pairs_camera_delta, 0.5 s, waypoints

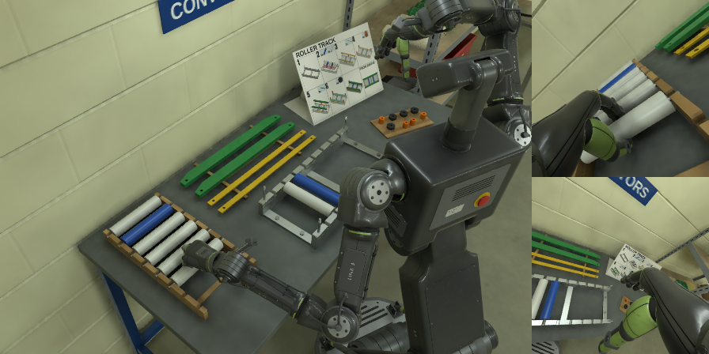R 333 -295 1212, 0 72 70, -43 -63 65, 96, tips 15 -12 123, 21 106 124, 4 106 125, -13 107 122, -28 104 102. L -201 250 1354, -28 51 82, 72 67 -18, 32, tips 15 -23 124, 24 -70 125, 6 -71 125, -9 -40 61, -21 -40 56. Base. Camera 1156, 0 -72 -70

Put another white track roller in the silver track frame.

R: position x=+0 y=+0 z=+0 rotation rx=-0.1 ry=+0.0 rz=+0.0 | L: position x=+1 y=-29 z=-29 grip=-14 thumb thumb_x=+1 thumb_y=-19 thumb_z=-5 index index_x=-1 index_y=+11 index_z=-2 middle middle_x=-1 middle_y=+10 middle_z=-3 ring ring_x=+0 ring_y=-1 ring_z=-4 little little_x=+0 little_y=-1 little_z=-3 | base forward=+0 left=+0 turn_left=+0.0
